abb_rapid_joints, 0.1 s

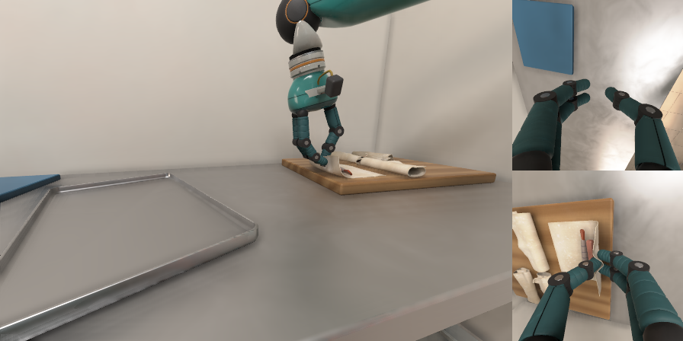R joints 128 72 -97 104 98 -92 -30, 509 -269 903, -2 -26 -96, 7 96 -26, 0, tips 0 -3 145, 12 8 147, -12 7 146. L joints 122 107 -78 120 104 -88 44, 442 367 982, 17 1 -99, -98 -6 -17, 21, tips 0 20 145, 12 -19 147, -12 -19 146. Torso joints 378. Base. Head -18 12. Camera 183 -29 955, 93 -30 -21, -31 -95 0
T_ROB_R: MoveAbsJ [127.8,72.2,-96.8,103.8,98.4,-91.8,-29.6], vmax, fine, tool0;
T_ROB_R: g_MoveTo 0.0;
T_ROB_R: Set_thumb [0.0,-3.0,145.0];
T_ROB_R: Set_index [11.5,7.7,147.5];
T_ROB_R: Set_middle [-11.5,7.3,146.5];
T_ROB_L: MoveAbsJ [121.5,107.2,-78.1,119.5,104.1,-88.2,44.0], vmax, fine, tool0;
T_ROB_L: g_MoveTo 21.2;
T_ROB_L: Set_thumb [0.0,19.6,145.2];
T_ROB_L: Set_index [11.5,-18.8,146.5];
T_ROB_L: Set_middle [-11.5,-18.6,146.3];
Set_torso [378.3];
Set_base [0.0,0.0,0.0];
Set_head [-17.9,12.0];

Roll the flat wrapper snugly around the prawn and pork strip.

T_ROB_R: MoveAbsJ [126.8,75.6,-95.3,104.1,99.9,-89.2,-32.3], vmax, fine, tool0;
T_ROB_R: g_MoveTo 0.4;
T_ROB_R: Set_thumb [0.0,2.2,142.5];
T_ROB_R: Set_index [11.5,0.4,144.5];
T_ROB_R: Set_middle [-11.5,3.2,145.0];
T_ROB_L: g_MoveTo 21.3;
T_ROB_L: Set_thumb [0.0,19.6,145.3];
T_ROB_L: Set_index [11.5,-19.1,146.8];
Set_base [0.1,-0.1,0.0];
